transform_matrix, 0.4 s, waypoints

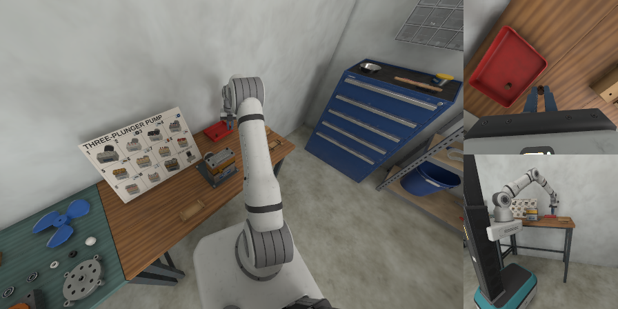R 712 -129 873, 0 0 -100, -34 -94 0, 12. Base. Head -20 49. Camera -3 123 1484, 62 -23 -75, -35 -94 0
matrix: 0.939 -0.344 -0.005 0.712 -0.344 -0.939 -0.002 -0.129 -0.004 0.003 -1.000 0.873; gripper: 0.012
base: 0.000 0.000 0.000
head: -0.352 0.852

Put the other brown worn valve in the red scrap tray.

matrix: 0.939 -0.344 -0.005 0.763 -0.344 -0.939 -0.001 -0.111 -0.004 0.003 -1.000 0.860; gripper: 0.000
